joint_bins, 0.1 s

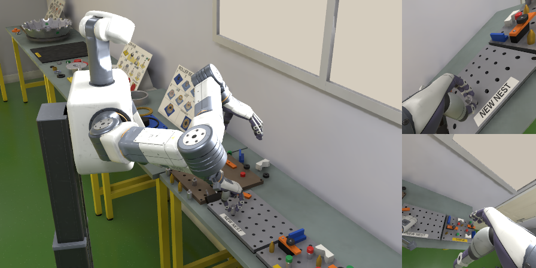R joints 108 50 -81 128 -103 93 -103, 461 -150 454, 0 0 -100, 100 0 0, 96, tips 15 -12 123, 21 106 124, 4 106 125, -13 107 122, -28 104 102. L joints 16 14 -49 100 -11 -78 58, 494 45 38, 4 0 -100, -99 -11 -4, 15, tips 15 -32 124, 23 -62 125, 7 -62 125, -10 -43 56, -22 -42 51. Torso joints 888. Base. Camera 133 -1459 1126, 14 88 -44, 99 -16 -1

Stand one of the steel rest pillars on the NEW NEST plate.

128 128 128 128 128 128 128 255 128 128 128 128 128 128 128 128 128 128 128 128 128 128 128 128 128 128 126 128 130 128 2 128 128 128 128 128 128 128 128 128 128 128 128 128 128 128 128 128 128 128
